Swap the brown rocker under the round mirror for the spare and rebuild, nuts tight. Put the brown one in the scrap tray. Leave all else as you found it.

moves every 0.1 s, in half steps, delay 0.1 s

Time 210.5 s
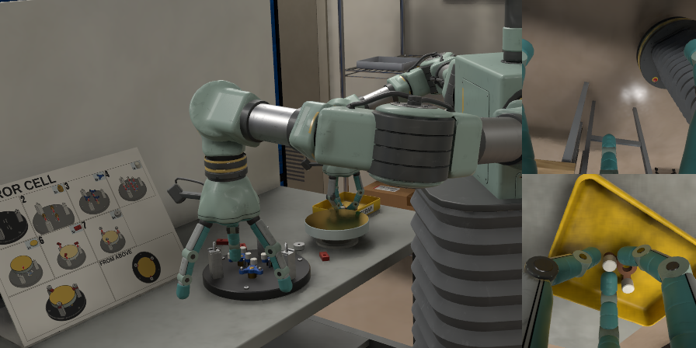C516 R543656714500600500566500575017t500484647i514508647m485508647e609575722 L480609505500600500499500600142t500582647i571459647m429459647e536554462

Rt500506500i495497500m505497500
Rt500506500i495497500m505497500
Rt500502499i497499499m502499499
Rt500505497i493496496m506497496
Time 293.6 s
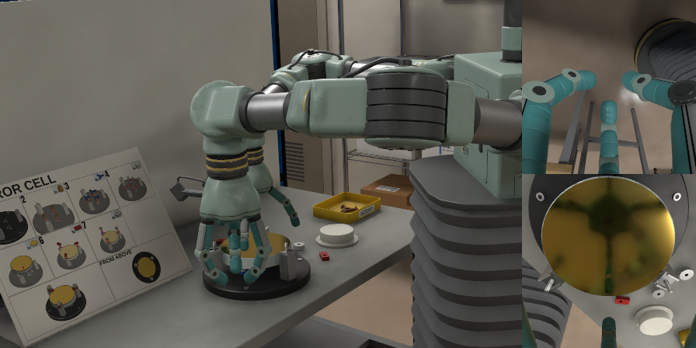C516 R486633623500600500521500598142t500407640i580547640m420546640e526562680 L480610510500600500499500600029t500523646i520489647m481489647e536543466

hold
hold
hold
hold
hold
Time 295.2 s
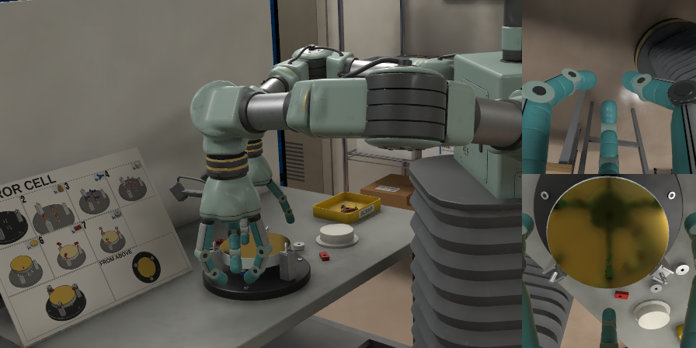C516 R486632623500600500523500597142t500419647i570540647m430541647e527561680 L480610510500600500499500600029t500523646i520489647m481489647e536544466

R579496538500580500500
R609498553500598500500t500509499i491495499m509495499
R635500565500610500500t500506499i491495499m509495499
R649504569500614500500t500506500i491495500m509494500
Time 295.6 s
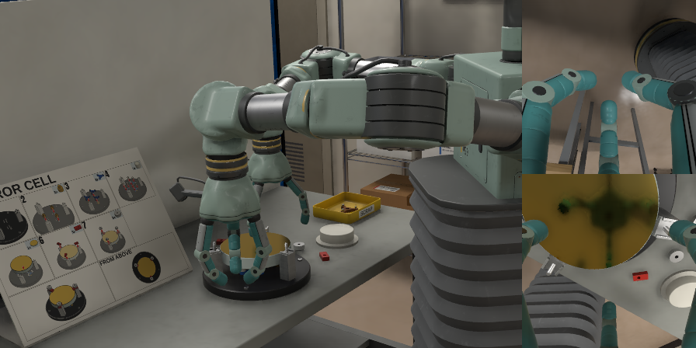C516 R501632631500600500566500575117t500432647i557533647m443533647e535564692 L480610510500600500499500600029t500523646i520489647m481489647e536544466

R645528566500616500500t500506500i490494500m510494500e588538584
R627554556501618498500t500507500i489494500m511494500e582550570 Le494504507
R589582539501618498500t500508500i490494500m510494500e556564544
R548594522499616498500t500508500i490494500m510494499e534572520
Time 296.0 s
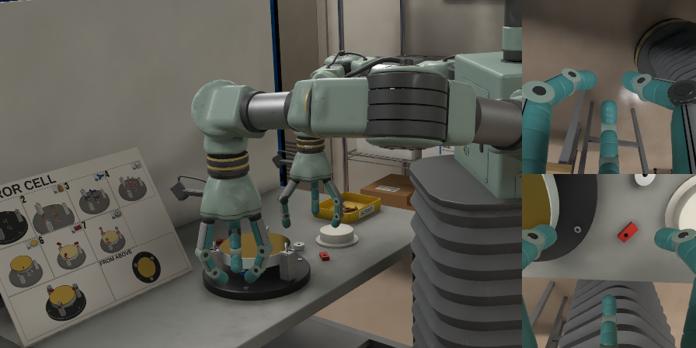C516 R522639640500600500598500519092t500441647i545526647m455526647e549571705 L481610510500600500499500600029t500523646i520489647m481489647e536544466

R519590512500604500500t500508500i490494495m510494495e515566505
R507574506500588500500t500508500i490494492m510494492
R503548503500558500500t500509500i489494487m512493487
Rt500511496i489494490m510494490
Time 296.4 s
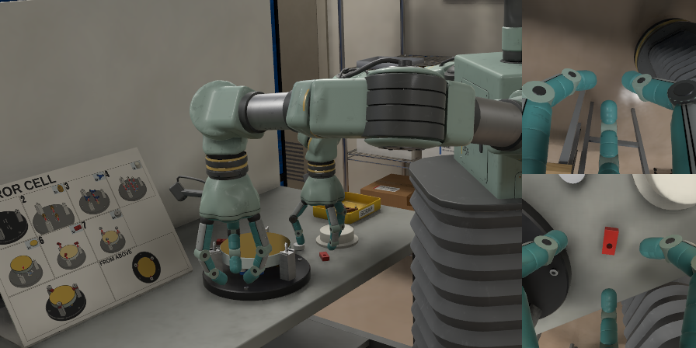C516 R524653642500600500595500468065t500451647i532518639m469518638e552580705 L480610510500600500499500600029t500523646i520489647m481489647e536544466

Rt500512492i491495494m509495494
Rt500512489i497498498m503498498
Rt500512490i497498500m503498500
Rt500510494i498499500
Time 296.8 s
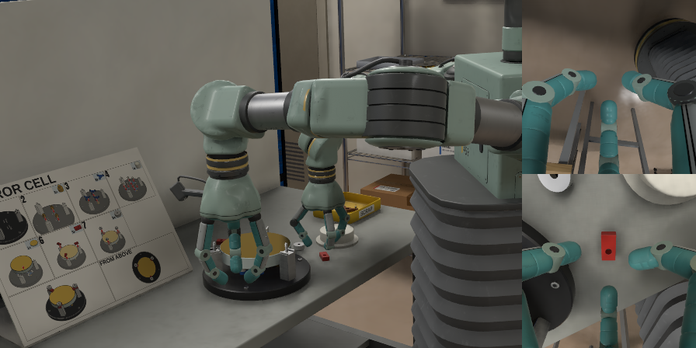C516 R524654642500600500593500463043t500467636i524514633m476514632e552581705 L480610510500600500499500600029t500523646i520489647m481489647e536544466

Rt500506499m501500500
Rt500502501i491495495m509495495
Rt500494502i499500500m501500500
R501498498t500499498
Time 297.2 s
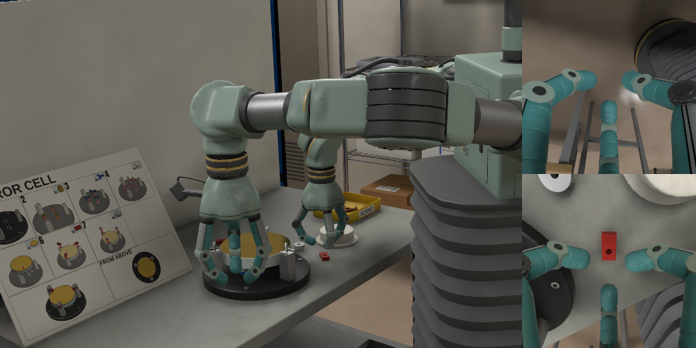C516 R524654642500600500593500464032t500471635i519511631m481511630e552581705 L480610510500600500499500600029t500523646i520489647m481489647e536544466

Rt500503498i504502502m496502502
hold
hold
hold
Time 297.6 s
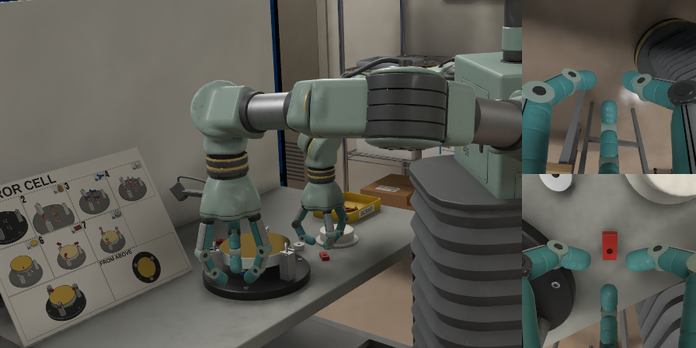C516 R524654642500600500593500464036t500474633i522513633m478513632e552581705 L480610510500600500499500600029t500523646i520489647m481489647e536544466

R504508501500502500500
R505520504
R505532506
R505538506
R503534505
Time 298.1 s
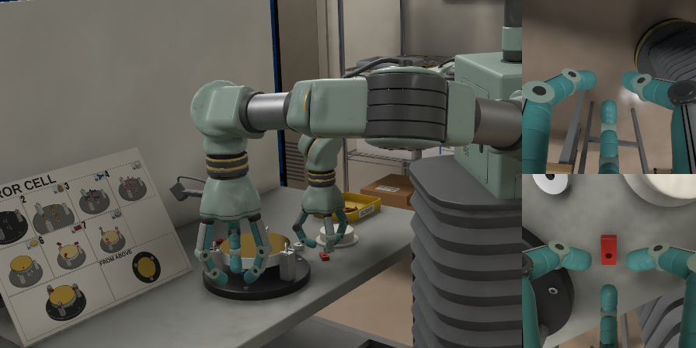C516 R524657642500600500593500463036t500474633i522513633m478513632e552584705 L480610510500600500499500600029t500523646i520489647m481489647e536544466

R503528503
hold
hold
R502500501
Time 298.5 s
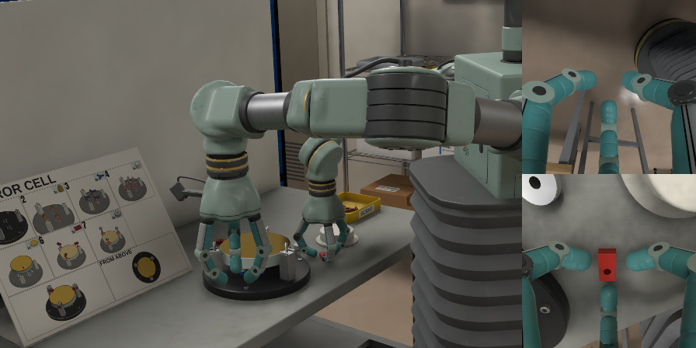C516 R525662643500600500593500463036t500474633i522513633m478513632e553586705 L480610510500600500499500600029t500523646i520489647m481489647e536544466

Rt500505500i496498500m504498500
Rt500506500
Ri496497500m504498500
Rt500504500i496497500m504498500
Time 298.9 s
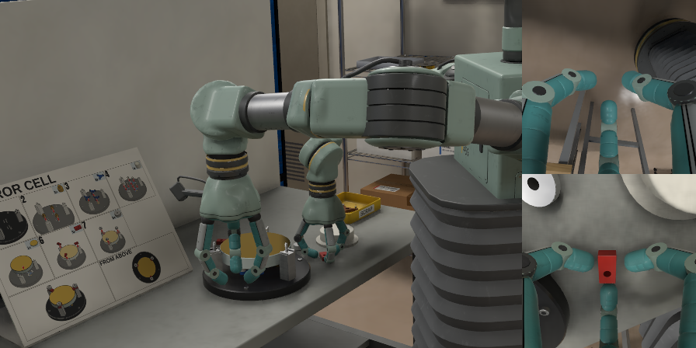C516 R524662643500600500593500463028t500478633i520511633m481511632e553586705 L480610510500600500499500600029t500523646i520489647m481489647e536544466

Rt500503500i496497500m504498500
Rt500503500i495498500m504498500
Rt500504500i495498500m504497500
Rt500504500i495498500m504497500
